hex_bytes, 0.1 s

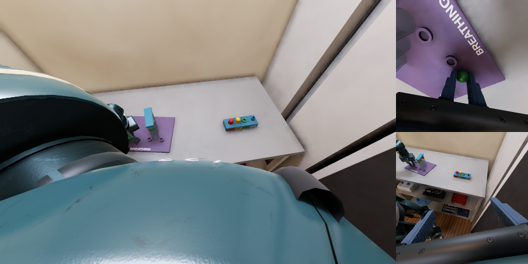R 407 187 -58, -31 58 75, 83 -22 51, 110. L -312 549 351, -19 95 23, -79 -1 -61, 21. Base. Head 32 56. Camera 576, 0 82 57, 100 0 0

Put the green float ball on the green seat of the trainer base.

800800800800800800000800800800800800800DFB800800800800800
